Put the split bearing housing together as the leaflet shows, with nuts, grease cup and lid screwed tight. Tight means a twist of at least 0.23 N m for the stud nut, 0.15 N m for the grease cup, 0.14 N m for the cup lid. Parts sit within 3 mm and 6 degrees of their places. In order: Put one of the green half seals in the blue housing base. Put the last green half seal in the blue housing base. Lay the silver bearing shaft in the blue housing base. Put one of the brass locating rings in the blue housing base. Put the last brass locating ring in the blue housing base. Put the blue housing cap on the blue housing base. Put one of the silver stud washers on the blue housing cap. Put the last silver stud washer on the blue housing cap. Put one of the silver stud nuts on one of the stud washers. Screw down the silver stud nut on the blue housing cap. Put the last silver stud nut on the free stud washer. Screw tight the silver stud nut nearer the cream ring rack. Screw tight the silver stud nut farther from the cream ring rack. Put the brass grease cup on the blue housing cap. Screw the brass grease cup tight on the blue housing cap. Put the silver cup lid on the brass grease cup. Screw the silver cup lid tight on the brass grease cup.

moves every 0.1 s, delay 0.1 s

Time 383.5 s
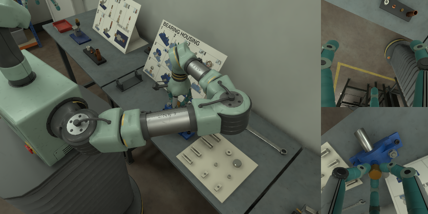C549 R521668399500600500532500595021t500483646i517510646m484510646e546603334 L356618512500600500600500505142t500582647i571459647m429459647e316588461

hold
R500500499500522500500
R500500499500544500500
R500500499500562500500
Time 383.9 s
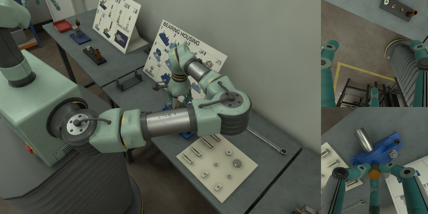C549 R521668399500600500536500593019t500484645i515509645m484509645e546604334 L356618512500600500600500505142t500582647i571459647m429459647e316588461

R500501499500569500500i492496497m510496496
R499500498500571500500
R499500498500572500500
R499500498500572500500
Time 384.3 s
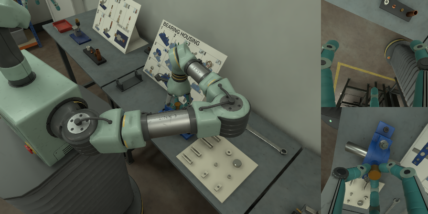C549 R521668399500600499592500539019t500484645i516509645m484510646e547608334 L356618512500600500600500505142t500582647i571459647m429459647e316588461

R500500498500572500500
R500501498500572500500
R500501498500572500500
R500501498500572500500
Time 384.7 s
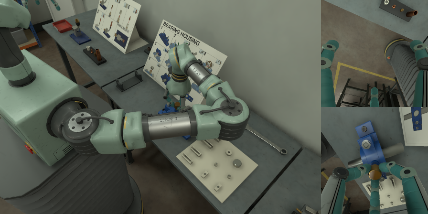C549 R521668399500600500593500462019t500484645i517509646m485510645e547611334 L356618512500600500600500505142t500582647i571459647m429459647e316588461

R500501498500573500500i490497496m507494496
R500501498500573500500
R500501498500572500500
R499501498500572500500
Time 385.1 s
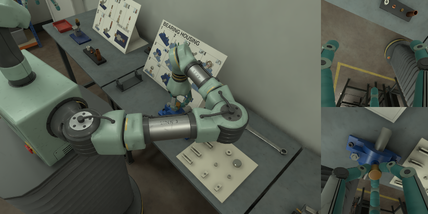C549 R521668399500600500538500407019t500484645i517509646m485510645e547616334 L356618512500600500600500505142t500582647i571459647m429459647e316588461

R499500497500572500500
R499500497500572500500
R499500498500572500500
R499500498500572500500i489498496
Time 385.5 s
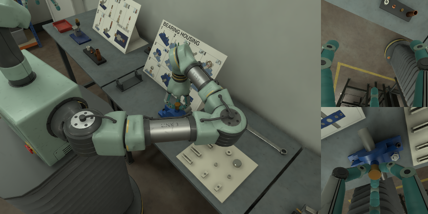C549 R521668399500600500470500405019t500483645i516509645m485509645e547619334 L356618512500600500600500505142t500582647i571459647m429459647e316588461

R499501498500572500500e498521505
R499500498500572500500
R499500498500572500500
R499500499500572500500e498514505
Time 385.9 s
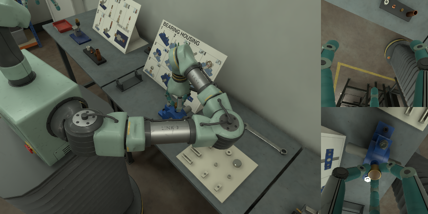C549 R521668399500600500407500463019t500483645i516509645m485509645e547626336 L356618512500600500600500505142t500582647i571459647m429459647e316587461

R499500499500572500500e499508503
R499500499500572500500e500504502
R499500499500572500500e500502502
R499500499500572500500e500501502
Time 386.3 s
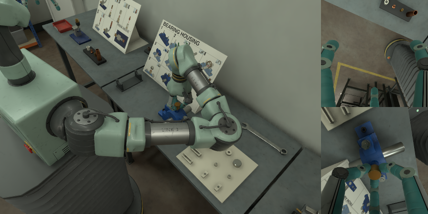C549 R521669399500600500408500540019t500483645i516509645m484509645e546628336 L356618512500600500600500505142t500582647i571459647m429459647e316588461

R498500499500572500500e499504503
R499500500500572500500
R499500500500569500500
R500500500501550500500
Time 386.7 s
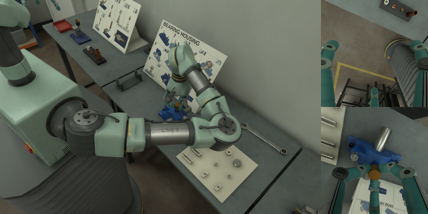C549 R521669399500600500464500593019t500483645i515509645m484509645e546630337 L356618512500600500600500505142t500582647i571459647m429459647e316587461

R500500499501529500500
hold
hold
hold
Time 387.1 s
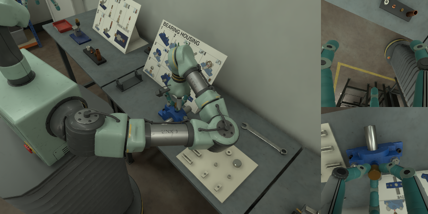C549 R521669399500600500498500600019t500483645i515510645m484509645e546632337 L356618512500600500600500505142t500582647i571459647m429459647e316588461

Ri492497497m510496496
R500499499
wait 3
R500500499t500504498i495498498m506497498
Rt500501500i499500500m501500500
R500500499500499500500t500499500i501501500m499501500
R500500499500497500500t500498500i502501500m498501500
R500500499500493500500t500496500i503502500m497502500
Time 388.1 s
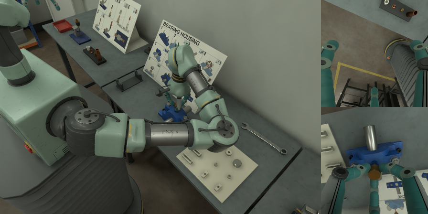C549 R521669399500600500498500600022t500482646i517510646m482510646e546632337 L356618512500600500600500505142t500582647i571459647m429459647e316587461

R500500499500485500500t500496500i503502500m497502500
R500499498500467500500m498501500
R500499498500449500500t500497500i502501500m498501500
R500498498500435500500t500497500i502501500
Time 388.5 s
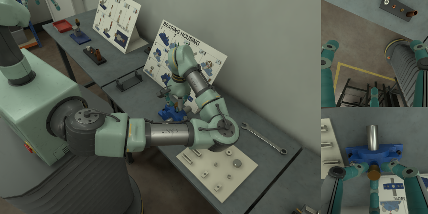C549 R521669399500600500476500597030t500478646i519512646m480511646e546630336 L356618512500600500600500505142t500582647i571459647m429459647e316588461

R500498498500429500500t500497501i502501501m499501501
R500498499500427500500m499501501
R500499499500426500500
R500499499500426500500i501500500
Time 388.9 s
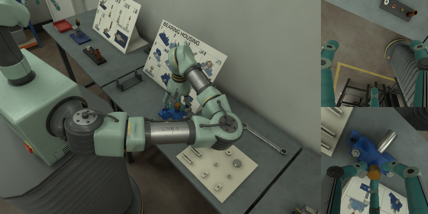C549 R521669399500600500421500562034t500475647i521513646m478512647e547625336 L356618512500600500600500505142t500582647i571459647m429459647e316588461

R500499498500426500500
R500498498500426500500
R500498499500426500500
R500499499500426500500
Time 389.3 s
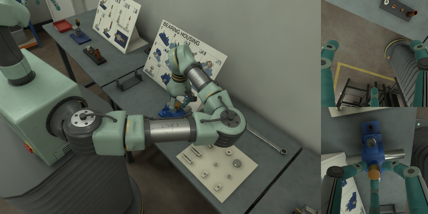C549 R521669399500600500403500475035t500474647i522513647m478513647e547618334 L356618512500600500600500505142t500582647i571459647m429459647e316588461

R500499499500426501500
R500499499500426501500
R500498499500426501500
R500498499501426500500
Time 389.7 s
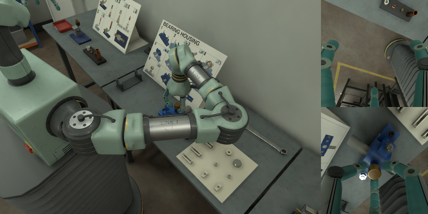C549 R521669399500600500443499418035t500474647i522513647m478513647e547614334 L356618512500600500600500505142t500582647i571459647m429459647e316588461

R500498499501426500500
R500499499501426500500
R500499498500426500500
R500499498500426500500
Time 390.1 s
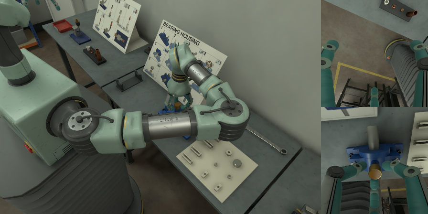C549 R521669399500600500530500405035t500474647i522513647m478513647e547609334 L356618512500600500600500505142t500582647i571459647m429459647e316588461

R500499499500426500500
R500498499500426500500
R500498499500426500500
R500498499500426500500
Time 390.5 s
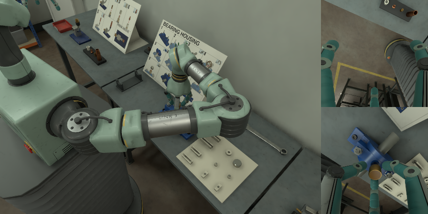C549 R521668399500600500585500448035t500474647i522513647m478513647e547606334 L356618512500600500600500505142t500582647i571459647m429459647e316588461

R500498498500426500500
R500498499500426500500
R500498498500426500500
R500498499500426500500
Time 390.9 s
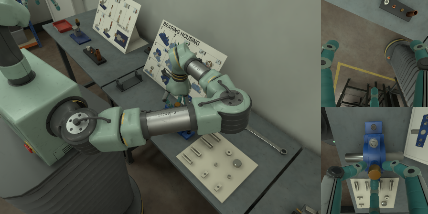C549 R521668399500600500597500526035t500474647i522513647m478513647e546602334 L356618512500600500600500505142t500582647i571459647m429459647e316588461

R500498498500429500500
R500499499500448500500
hold
hold
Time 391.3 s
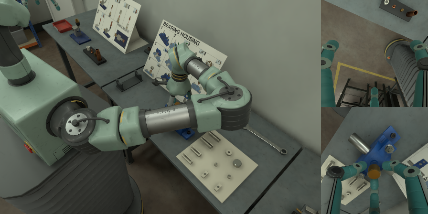C549 R521668399501600500548500588035t500474647i522513647m478513647e545599334 L356618512500600500600500505142t500582647i571459647m429459647e316588461

hold
hold
hold
Rt500505500i496497500m505497500
hold
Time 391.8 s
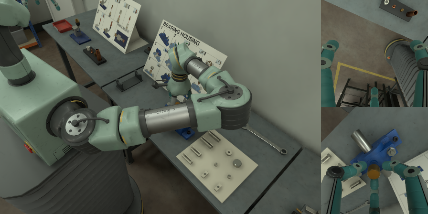C549 R521668399501600500543500590035t500474647i522513647m478513647e545598334 L356618512500600500600500505142t500582647i571459647m429459647e316588461

Rt500505500i496498500m505497500
Rt500501500i499500500m502499500
R500499498t500504498i496498498m505497497
Rt500505498i495497498m507496497
R500499498500512500500t500503498i496498498m505497497
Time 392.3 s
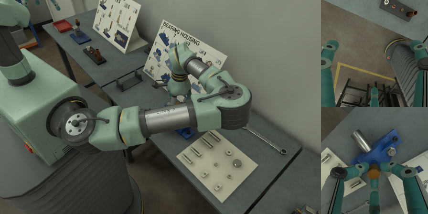C549 R521668399501600500543500590024t500480646i517510646m483510647e545599334 L356618512500600500600500505142t500582647i571459647m429459647e316588461

R500499499500534500500t500504499i497498499m506496498
R500499499500555500500t500505498i496498498m506495497
R500499499500568500500i494497498m507494497
R500499499500573500500t500505498
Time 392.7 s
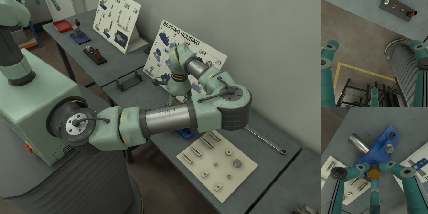C549 R521668399501600500573500568022t500481646i516509645m484510647e546600334 L356618512500600500600500505142t500582647i571459647m429459647e316588461

R499499499500574500500t500506498m508493496
R499499498501575500500t500507497i492497496m509493495
R499499498501575500500t500507497i491496496m510492494
R499499498501575500500t500507497
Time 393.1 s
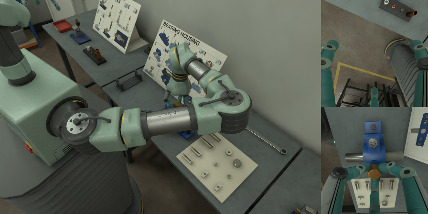C549 R521668399500600499600500504022t500481646i516509645m484510647e546603334 L356618512500600500600500505142t500582647i571459647m429459647e316588461

R499499498500575500500
R498499498500575500500
R499499498500575500500
R499499498500575500500
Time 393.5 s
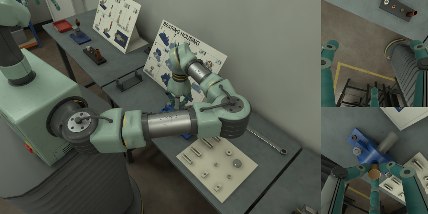C549 R521668399500600500563500423021t500481646i516509646m484510646e547608334 L356618512500600500600500505142t500582647i571459647m429459647e316588461

R499499498500575500500i490496495m508491495
R499499498500575500500
R499498499500575500500
R499498499500575500500
